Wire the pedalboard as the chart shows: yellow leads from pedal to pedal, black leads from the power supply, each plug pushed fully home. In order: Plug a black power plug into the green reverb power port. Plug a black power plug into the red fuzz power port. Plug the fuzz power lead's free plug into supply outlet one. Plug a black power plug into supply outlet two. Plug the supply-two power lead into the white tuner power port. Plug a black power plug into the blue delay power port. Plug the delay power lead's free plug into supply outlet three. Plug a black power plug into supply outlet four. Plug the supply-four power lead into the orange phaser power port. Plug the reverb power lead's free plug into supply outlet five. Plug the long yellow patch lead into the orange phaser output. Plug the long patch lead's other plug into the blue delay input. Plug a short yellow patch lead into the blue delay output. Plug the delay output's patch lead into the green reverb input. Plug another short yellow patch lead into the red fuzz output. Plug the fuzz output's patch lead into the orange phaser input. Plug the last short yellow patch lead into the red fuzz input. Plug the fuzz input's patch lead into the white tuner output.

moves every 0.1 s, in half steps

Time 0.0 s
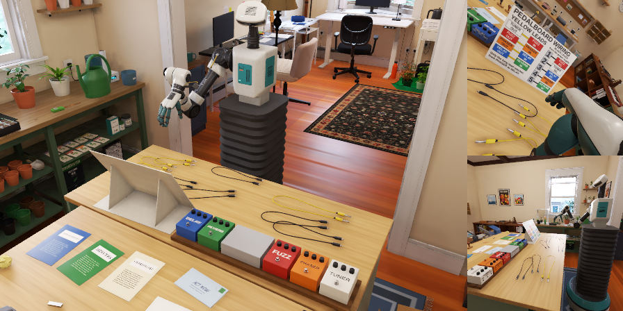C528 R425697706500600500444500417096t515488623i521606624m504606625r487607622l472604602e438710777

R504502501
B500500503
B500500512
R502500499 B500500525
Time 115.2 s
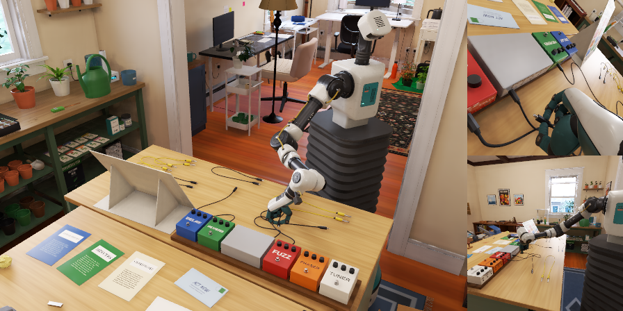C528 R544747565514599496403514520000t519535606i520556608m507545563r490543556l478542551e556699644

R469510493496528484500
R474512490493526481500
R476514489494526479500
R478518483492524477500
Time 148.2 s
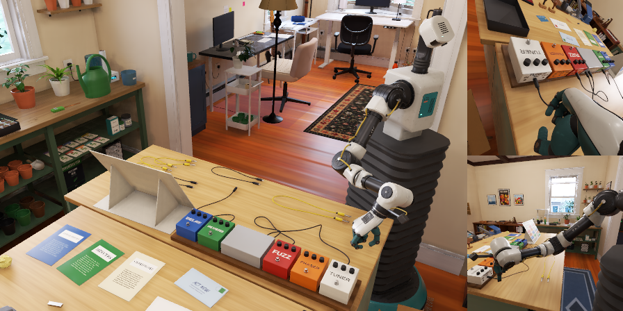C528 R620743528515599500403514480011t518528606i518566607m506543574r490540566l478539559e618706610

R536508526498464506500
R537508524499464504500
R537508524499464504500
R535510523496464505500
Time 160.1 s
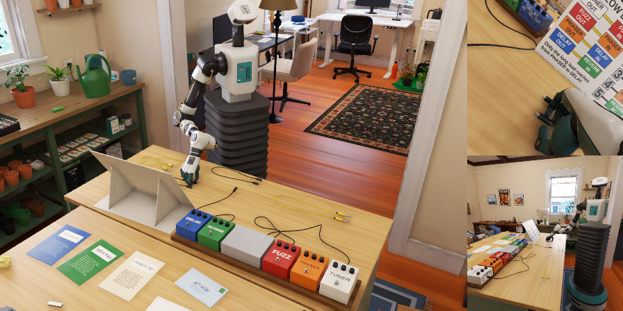C528 R450763664500600500458500409007t517531607i518563607m506543575r490540566l478539559e431721761

Rt500505500i500496501
Ri500496501
Ri501495500
R502504501t500500499i500497500
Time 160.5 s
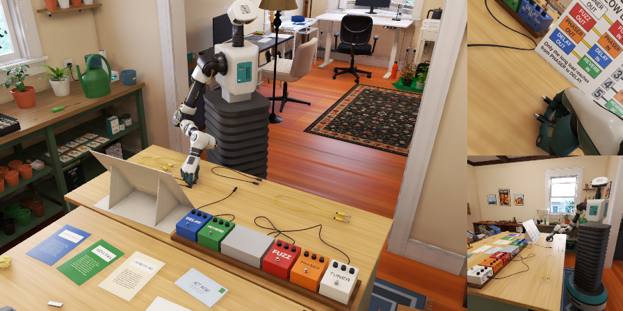C528 R450763663500600500458500409002t517535607i518560608m506543575r490540566l478539559e431721761

Rt500499499i500498499m500500499
Rt500501498i500497498m500500497r500500497l501500497
hold
Rt501504499i501497499m500500497r500500497
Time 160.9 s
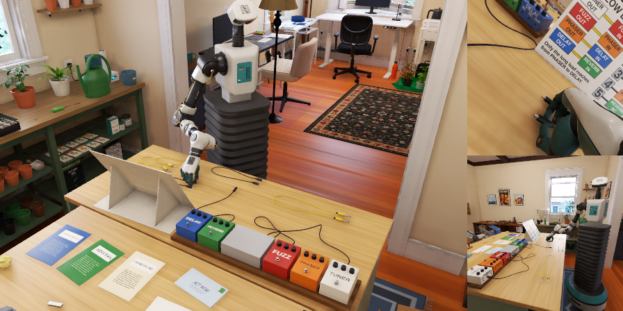C528 R450763664500600500458500409001t517534606i518558607m506543573r490540564l479539558e431721761

Rm500500497r500500497l500500498
Rm500500497l500500498
Ri500497499m500500497r500500497l500500498
Rm500500497r500501497l500501498
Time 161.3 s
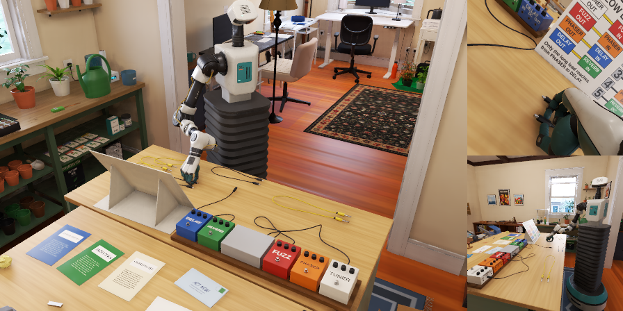C528 R450763664500600500458500409001t518535606i519558607m506543569r490540560l479539555e431721761

Rt500503498m500500497
R502502499t501505497i501495498m500500497l500501498
R502498499t501507497i501494498r500501498
R502494499m500501498l500501498
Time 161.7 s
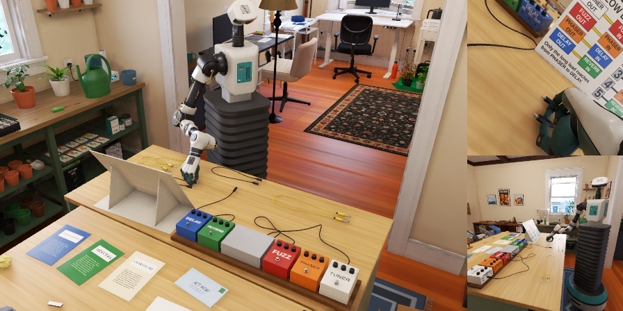C528 R450763664500600500458500409000t518535606i519557607m507543565r490541558l478541552e431721761

R502486501i501494497m500501498
R502482501i501493497r500501499
R502480501m500501499
R502482499
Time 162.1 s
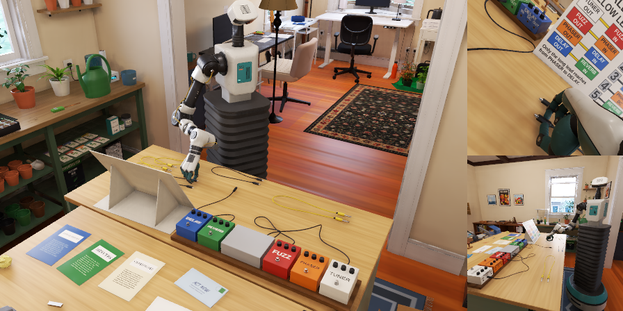C528 R450760664500600500458500409000t518536606i518557608m507544563r490542556l478541551e429720760

R502482499
R502480501
R502478501
R502478501
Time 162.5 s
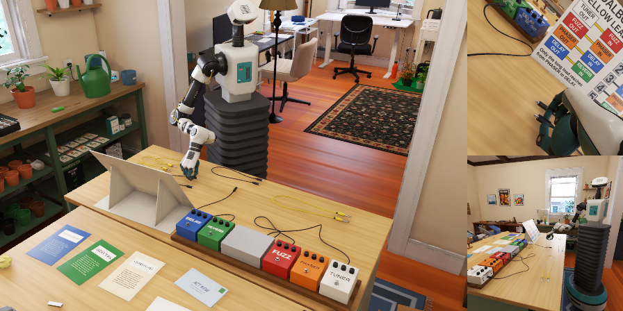C528 R450755664500600500458500409000t518535606i518557608m506545563r490542556l478541551e427718759

R502480501
R502484499
R502488499
hold
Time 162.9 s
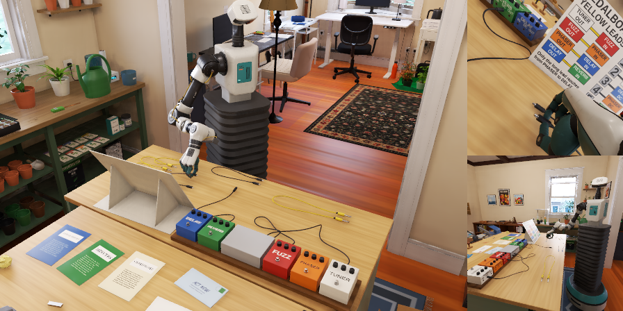C528 R450752663500600500458500409000t518535606i518557608m506545563r490542556l478541551e425717758

R504498501
hold
hold
R502502499
hold
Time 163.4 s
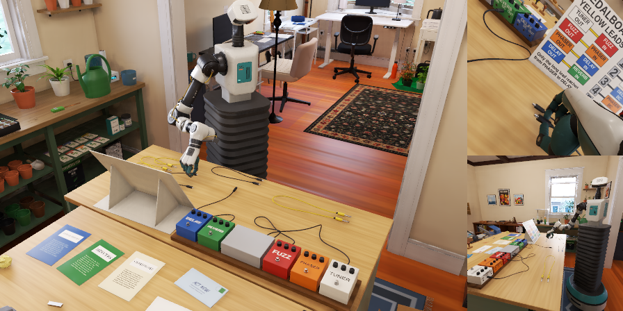C528 R450751664500600500458500409000t518535606i518557608m506545563r490542556l478541551e425717757

R501496498
R501488498500502500500
R497470495498506499500
R495454490499510498500
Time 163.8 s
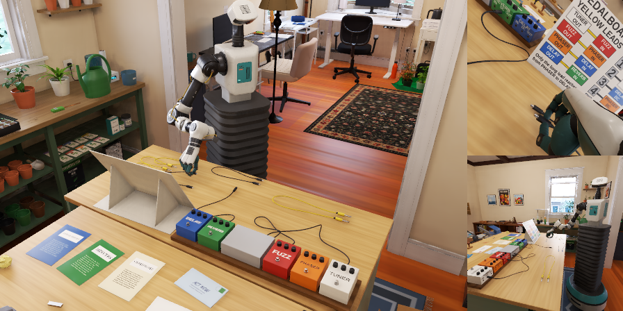C528 R450749663500600500457500410000t518535606i518557608m506545563r490542556l478541551e424716756

R491438487499514498500
R491428483499516498500
R487430479497518497500
R485442474497520497500
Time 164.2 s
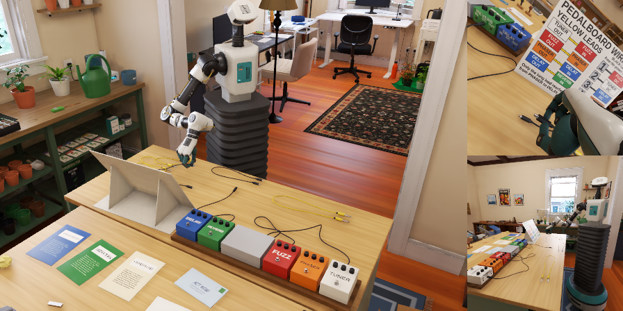C528 R447735660502600498448500415000t518535606i518557608m506545563r490542556l478541551e416709748

R479458466499524498500
R473470458499528498500
R470480453497530497500
R471484451497530497500
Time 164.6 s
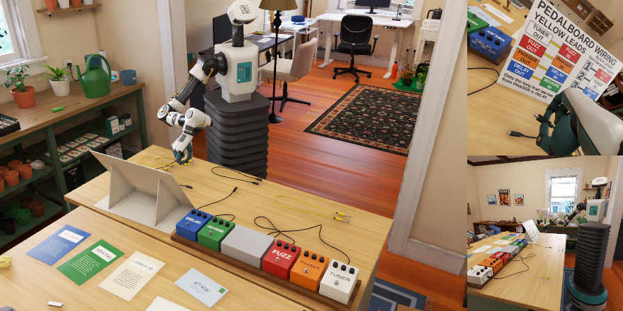C528 R443729654504600496435500424000t518535606i518557608m506545563r490542556l478541551e416706739

R473486456497528497500
R478486462497524497500
R485490474498518499500
R491494483498512499500
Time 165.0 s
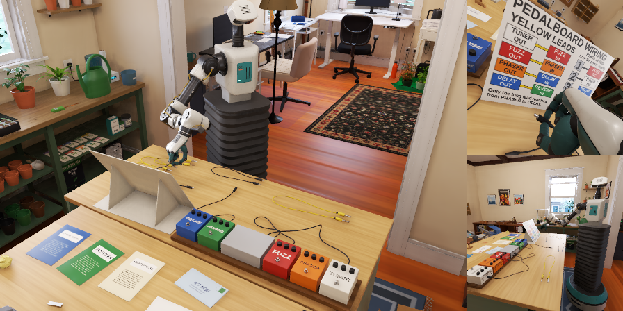C528 R437726645506600494423500437000t518535606i518557608m506545563r490542556l478541551e420706732

R496498493
hold
hold
hold
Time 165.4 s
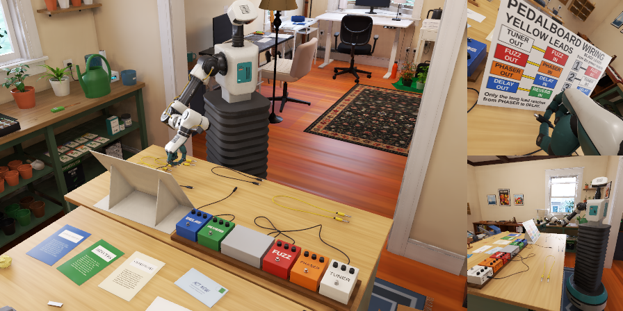C528 R436725643506600493420500439000t518535606i518557608m506545563r490542556l478541551e421706731

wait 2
B503502500
B509506500
B516511500
B524516500
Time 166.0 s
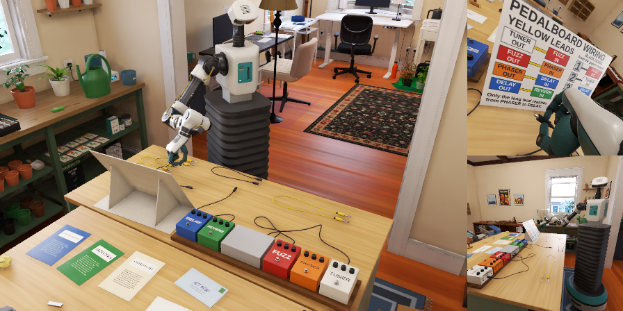C528 R439725642506600493420500439000t518535606i518557608m506545563r490542556l478541551e425706729

B531521500
B537525500
B542528499
B546531499
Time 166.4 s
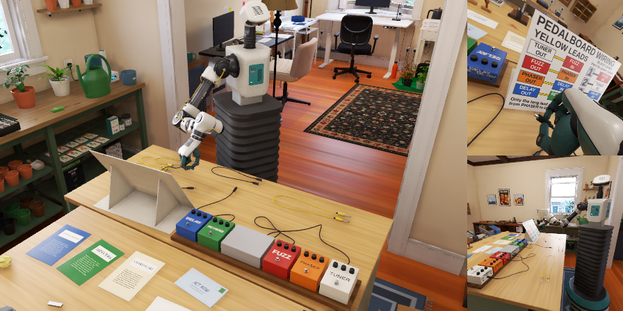C528 R455725633506600493420500440000t518535606i518557608m506545563r490542556l478541551e440707720

B549533500
B552535500
B553535500
B553535499
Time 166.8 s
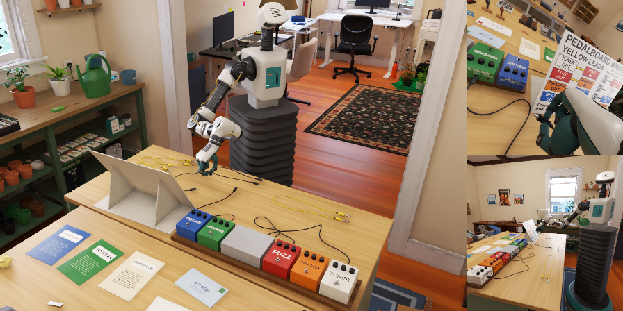C528 R473725622506600493420500440000t518535606i518557608m506545563r490542556l478541551e461706708

B551534500
B548533500
B544530500
B540527499
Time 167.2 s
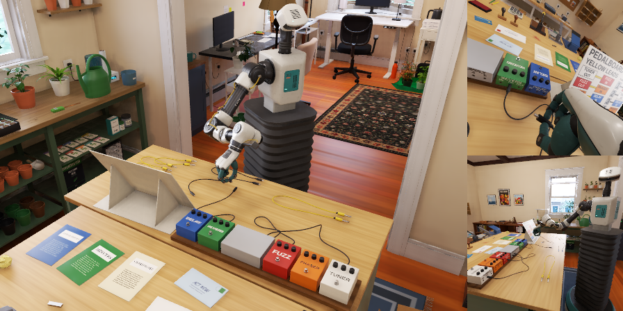C528 R496725607505600493420500440000t518535606i518557608m506545563r490542556l478541551e481706695

B534523500
B528519500
B521514500
B513508500
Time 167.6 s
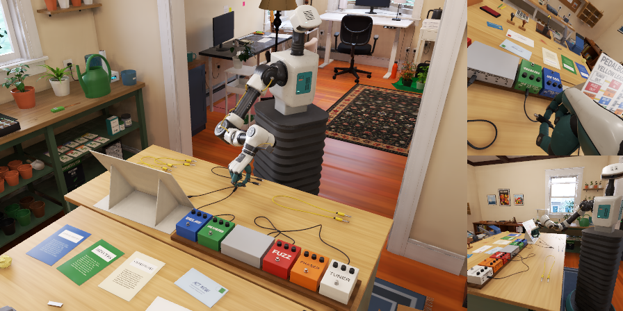C528 R509725600505600493420500440000t518535606i518557608m506545563r490542556l478541551e493706688

B506503500
hold
hold
Ri501493496
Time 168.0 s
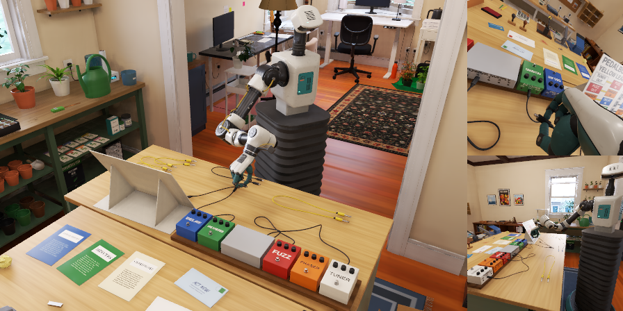C528 R509725599506600493420500440000t518535606i518557608m506545563r490542556l478541551e494706687

hold
hold
hold
hold
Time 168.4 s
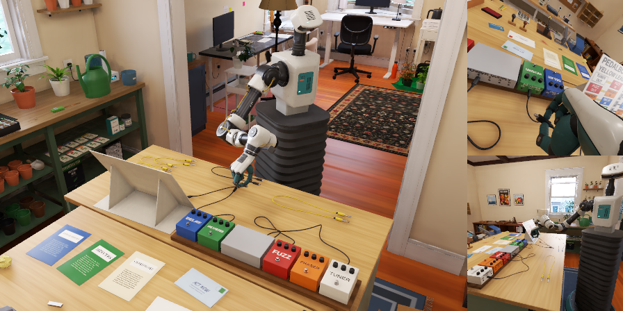C528 R510725599506600493420500440000t518535606i518557608m506545563r490542556l478541551e495706687

hold
R499504502500504500500
R498506501501508498500
R493512502502514499500t500507497i501492495
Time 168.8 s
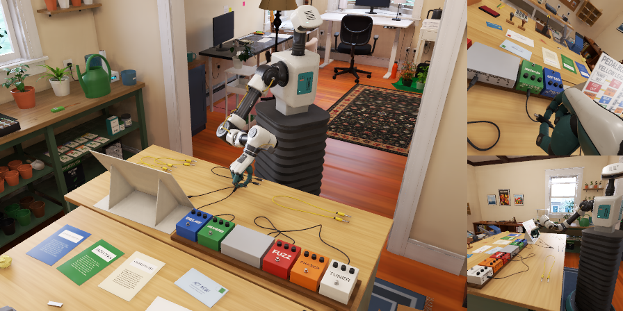C528 R509726599506600493419501442000t518535606i518557608m506545563r490542556l478541551e495706687

R485516502503520497500
R480520502505528497500
R476522503506532495500
R476524503506534495500
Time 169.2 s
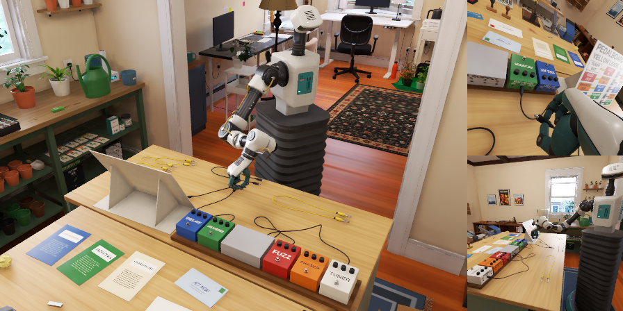C528 R506729599507600495410504456000t518535606i518557608m506545563r490542556l478541551e497707685

R474526505506534495500
R474524503506534495500
R474526505506534495500
R476526503503534497500
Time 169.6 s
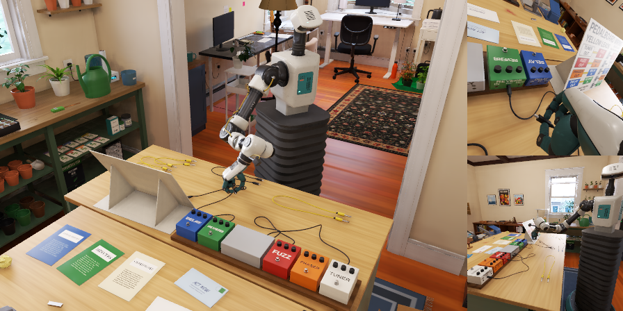C528 R500734600510599496403509478000t517535606i518557608m506545563r490542556l478541551e499707683

R475526505503534497500
R474526505506534495500
R472524504506534495500
R472524502504532495500
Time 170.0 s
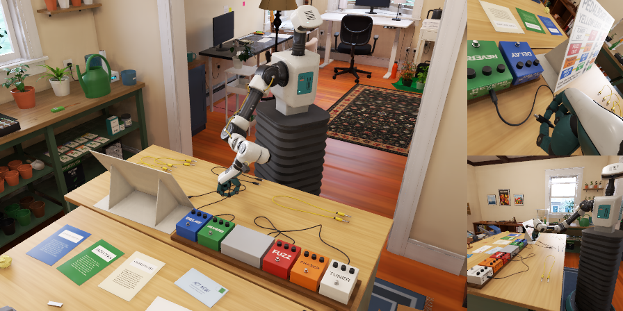C528 R495739601512599497401512502000t517535606i518557608m506545563r490542556l478541551e501706680

R470526501502532492500
R465528498501532490500
R462532495500530485500
R457532489496528484500
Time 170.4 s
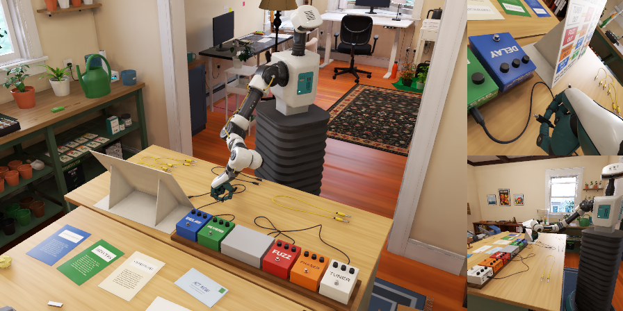C528 R488744600518598495405519523000t517535606i518557608m506545563r490542556l478541551e499703677

R456532487495528482500
R455532482493528481500
R458530479493528481500
R462526472493524483500
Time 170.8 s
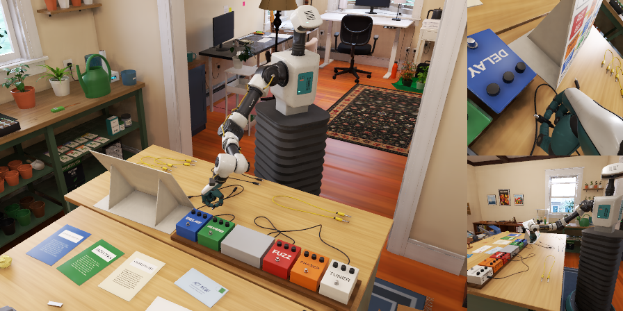C528 R480750596529595487414532539000t517535606i518557607m506545563r490542556l478541551e497699674

R469520470492520485500
R480514475493516489500
R489510486495510494500
hold
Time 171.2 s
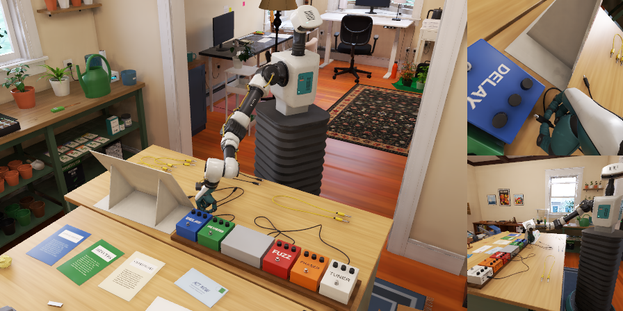C528 R475754590535591480422541547000t517535606i518557607m506545563r490542556l478541551e501695668

hold
hold
hold
hold
R499498502
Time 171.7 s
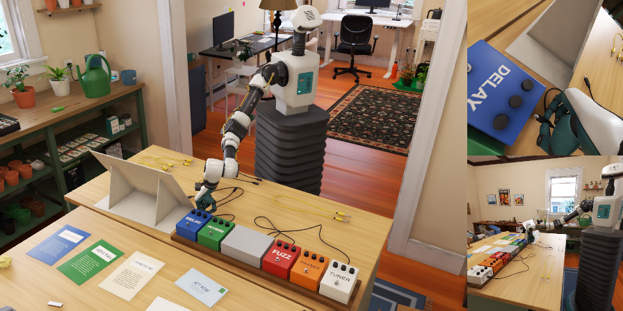C528 R475754590535591479422541547000t517535606i518557607m506545563r490542556l478541551e501695668

hold
hold
R499500502500502500500
R498498499500504500500
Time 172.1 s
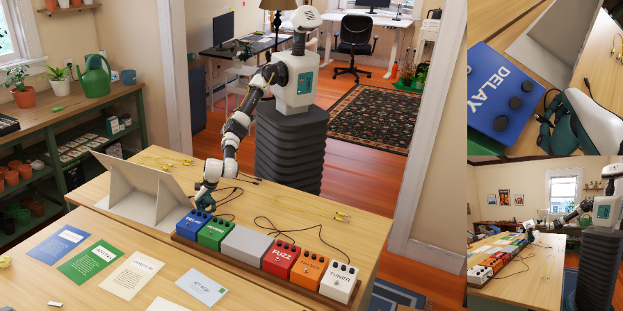C528 R475753590535591479422541548000t517535606i518557607m506545563r490542556l478541551e501695667

R499498496501504498500
R500498494501504498500
R499500496
R499500498
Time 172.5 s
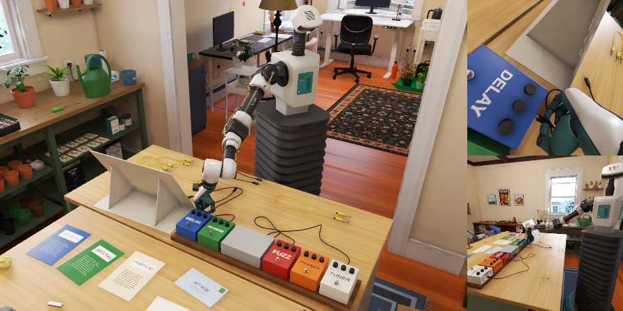C528 R474753589535591479424541550000t517535606i518557607m506545563r490542556l478541551e503693664

R499500498
R499500498
R499500498
R499500498
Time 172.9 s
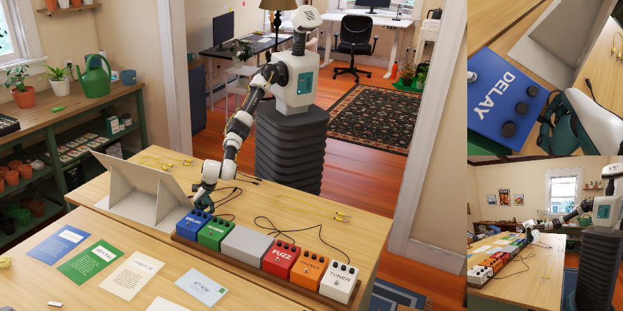C528 R473753587535591479424541550000t517535606i518557607m506545563r490542556l478541551e504692663

R499498496
R497500497
R497498497499500502500
Rt503507497i502493496
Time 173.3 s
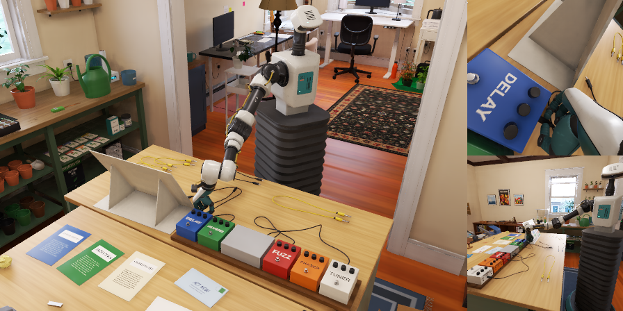C528 R473753587535591479424541550000t516536606i518557608m506545563r490542556l478541551e506691661

hold
hold
R502498501
R503498503
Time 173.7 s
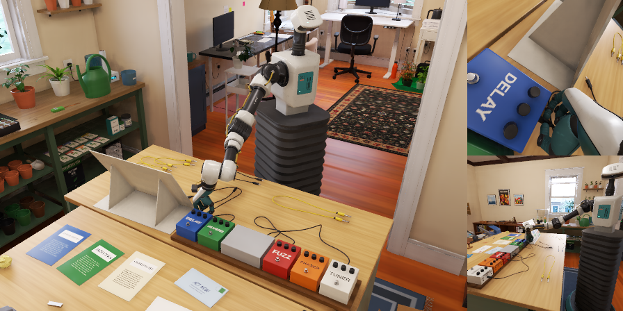C528 R473753587535591479424541550000t517536606i520557608m506545563r490542556l478541551e506691661

R503500503
hold
R503502503
hold
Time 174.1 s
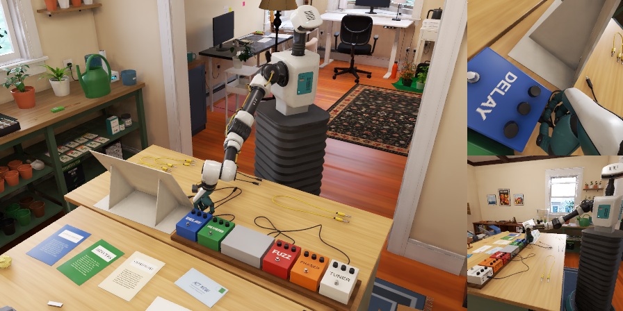C528 R473754587535591479424541550000t518535606i520557608m506545563r490542556l478541551e506692662

R501500502
R499500502
R500500500
R498500499
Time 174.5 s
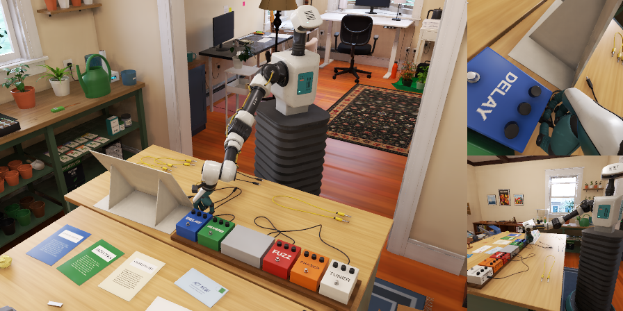C528 R473754587535591479424541550000t518536606i520557608m506545563r490542556l478541551e506692661

R499500498
R499498498
R499498498
hold
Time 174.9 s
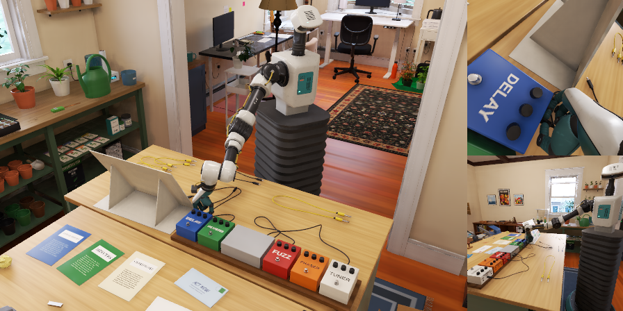C528 R473754586535591479424541550000t517536606i520557608m506545563r490542556l478541551e507690659

hold
hold
hold
R501500498
R499500496
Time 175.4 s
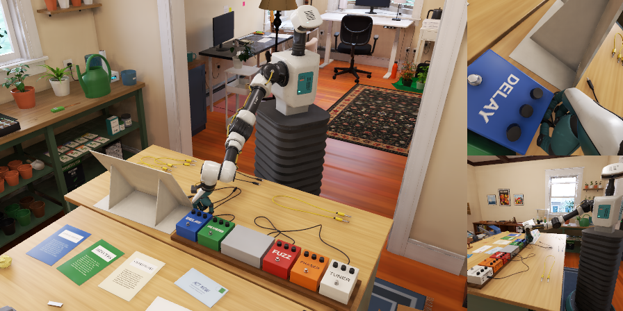C528 R473754586535591479424541550000t517536606i520557608m506545563r490542556l478541551e508690659

R500500494t504507497i500493496
R499500496
R498498493
hold
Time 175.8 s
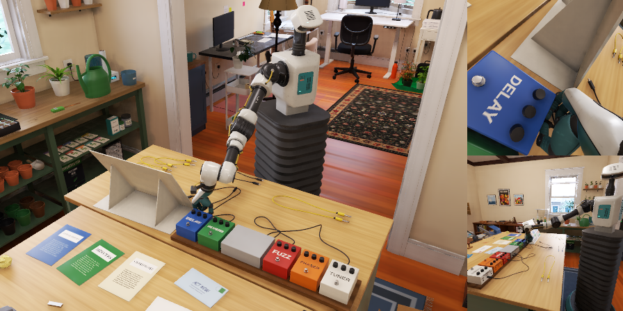C528 R472754585535591479424541550000t518536606i518557608m506545563r490542556l478541551e510688656

R497500495
R497500497
hold
R499500498
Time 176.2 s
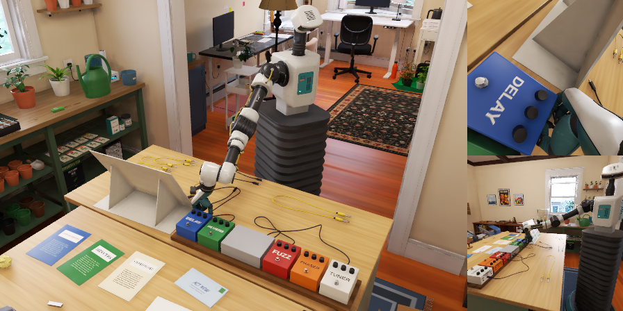C528 R472754584535591479424541550000t518536606i518557608m506545563r490542556l478541551e511685654

hold
hold
hold
Rt502505498i501495497r500501499
R501500502t502504499i501496498
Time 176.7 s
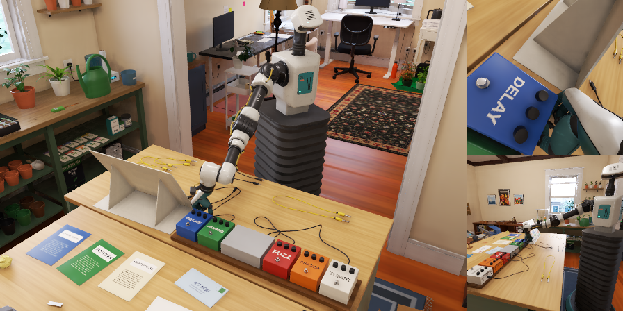C528 R472754584535591479424541550000t518535606i518557608m506545563r490543556l478541551e512683652

R503500505t501503499i500497498
Rt501502499m500500501r500500501l500500501
R503500505i501498499m500499502r500499502
R504500507t501502499m500499503r500499503l501499502
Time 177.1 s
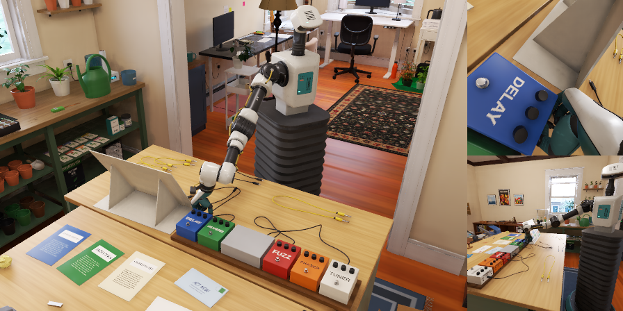C528 R472754584535591479423541550001t518535606i519557608m506544564r490543557l478541552e511686655

Ri500498499m500499503l501499502
R504500507t500501500m500500503r500499502l501499502
R504500507r500499502l500500502
R505500510m500500502l500500502
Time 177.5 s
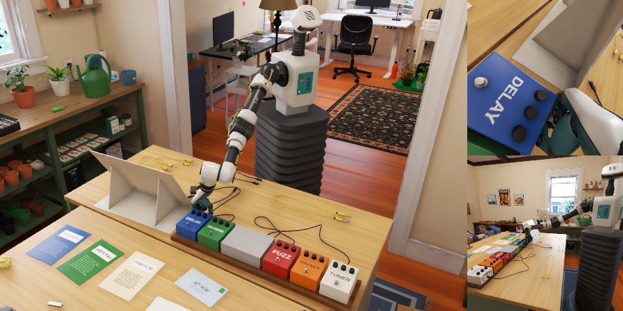C528 R472754585535591479423541550001t519534606i518557608m507544568r490541560l479540554e509688656

Rr500500502
Rm500500502
R504500507
hold
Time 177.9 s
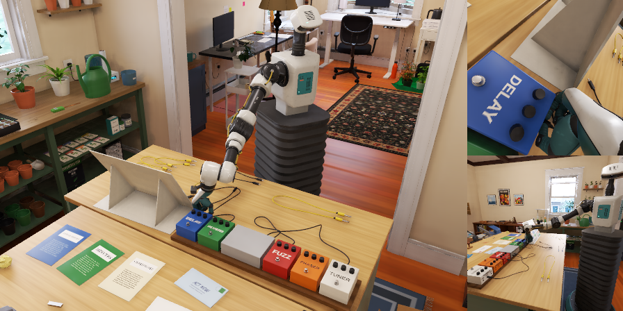C528 R472754585535591479424541550001t519534607i518557608m507544569r490541562l479540555e508689658

R503500505l500499501
hold
Ri500499500
hold
Rt500501500
Rt501500500i500500499
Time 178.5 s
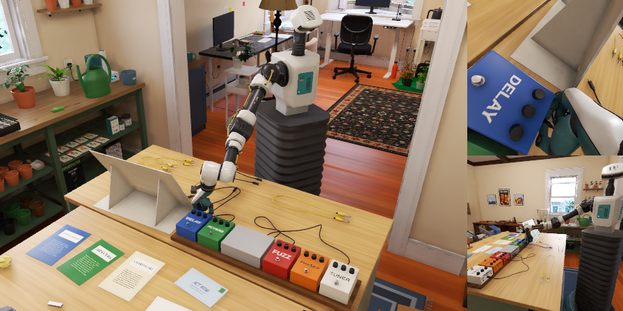C528 R472754585535591479424541550002t519534607i518557608m507544570r490541562l478539556e508689658

Rt500498500i500502500
Rt500495500i500504500
Rt499493500i499508500m500500501r500500501l500500501
Rt499496500i499506500m500500502r500500502l500500502
Rt499499500m500500503r500499503
